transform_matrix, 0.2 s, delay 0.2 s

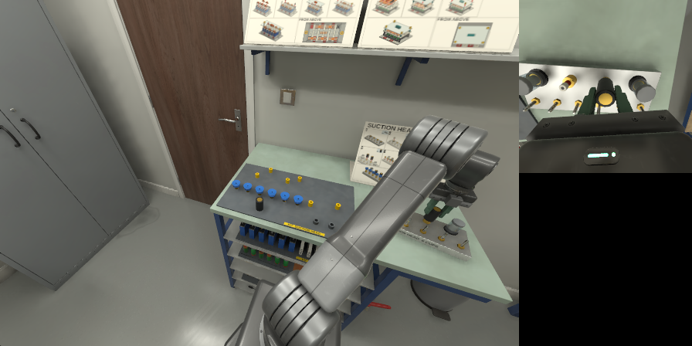R 584 -417 967, 0 0 -100, -6 -100 0, 33. Base. Camera -87 28 1533, 73 28 -63, 36 -93 0
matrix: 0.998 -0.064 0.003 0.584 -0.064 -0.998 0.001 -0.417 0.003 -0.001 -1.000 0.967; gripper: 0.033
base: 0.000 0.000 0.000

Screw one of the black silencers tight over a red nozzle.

matrix: 0.998 -0.062 0.000 0.585 -0.062 -0.998 0.002 -0.417 -0.001 -0.002 -1.000 0.960; gripper: 0.024
